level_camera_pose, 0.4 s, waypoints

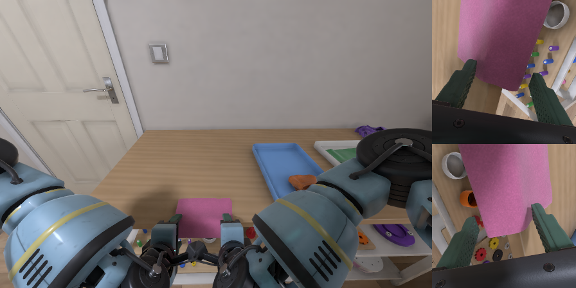R 31 433 221, -5 64 76, -1 -76 64, 64. L -111 433 219, 2 65 76, 1 76 -65, 64. Base. Head 0 32. Camera 1191, 0 53 85, 100 0 0
R508608305495564576499424564064 L472608305502565576501576435064 B500500500 E500500

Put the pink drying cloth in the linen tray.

R507609306495551586499414551064 L472609306502551586501586449064
